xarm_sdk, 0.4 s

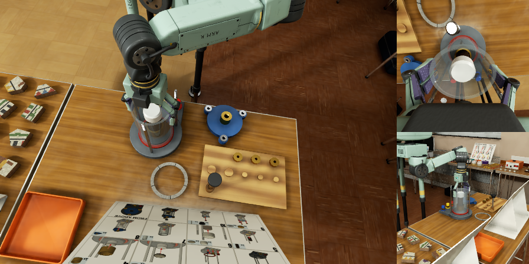R 582 25 914, 0 0 -100, -13 -99 0, 107. Base. Camera 883 134 1457, -43 4 -90, -8 99 8
arm.set_servo_cartesian([582.0, 25.1, 914.0, 180.0, 0.0, -7.7])
arm.set_gripper_position(759)
base.move(0.0, 0.0, 0.0)

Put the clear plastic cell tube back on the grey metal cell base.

arm.set_servo_cartesian([582.0, 25.1, 913.0, 180.1, 0.0, -7.7])
arm.set_gripper_position(850)
base.move(-0.1, 0.0, 0.0)
